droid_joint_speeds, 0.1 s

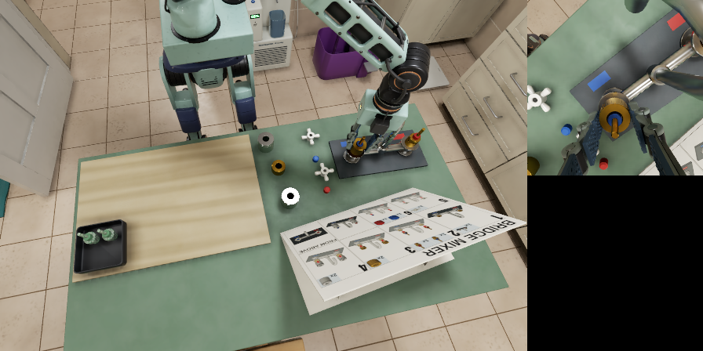R joints -21 53 34 76 -31 60 -95, 481 395 971, 1 0 -100, 42 91 0, 39. Torso joints 431. Base. Camera 804 48 1639, -39 8 -92, 20 98 1

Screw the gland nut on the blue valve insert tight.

[-0.08, -0.06, -0.13, 0.02, 0.13, -0.03, 0.54, 0.80, 0.000, 0.000, 0.000, 0.00]
